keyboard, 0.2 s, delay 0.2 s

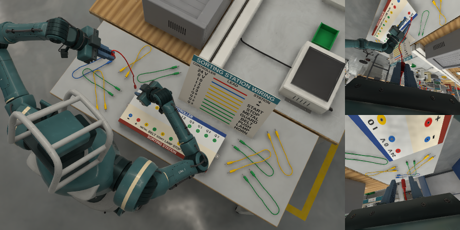R -138 1340 514, -52 75 42, -63 0 -77, 33. L -214 1005 521, 64 77 0, -1 0 100, 11. Base. Camera 1511, 1 96 28, 100 -1 0

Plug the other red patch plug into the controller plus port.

R> a7 w6 L> x11
